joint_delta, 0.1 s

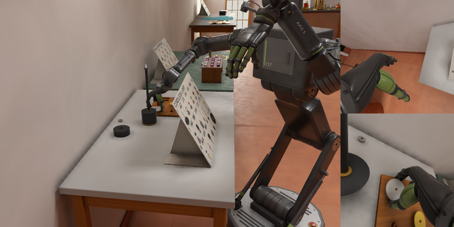R joints 24 78 -48 100 35 -73 101, 404 -541 30, 0 -1 -100, 38 -92 0, 65, tips 15 7 125, 24 87 126, 6 87 125, -10 40 65, -21 39 59. L joints 87 30 -36 89 51 -115 33, 549 215 436, 0 0 -100, -100 0 0, 96, tips 15 12 123, 21 -106 124, 4 -106 125, -13 -107 122, -28 -104 102. Torso joints 422. Base. Camera 1267 873 708, -51 -76 -40, -82 57 -3

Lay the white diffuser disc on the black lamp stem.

R500500500500500500500498t500500500i500500500m500498500r500500501l500500501 B500500500
